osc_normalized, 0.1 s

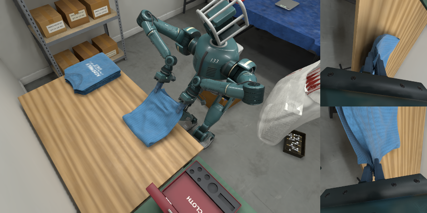R 412 -113 914, 60 6 -80, 80 -1 60, 7. L 418 93 916, 61 -6 -79, 79 0 61, 6. Base. Camera 953 544 1871, -40 -46 -80, -76 65 0

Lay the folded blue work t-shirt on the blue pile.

[0.010, -0.005, 0.042, -0.005, 0.025, -0.004, 0.89, 0.010, 0.003, 0.044, 0.002, 0.040, -0.003, 0.89, 0.000, 0.000, 0.000]
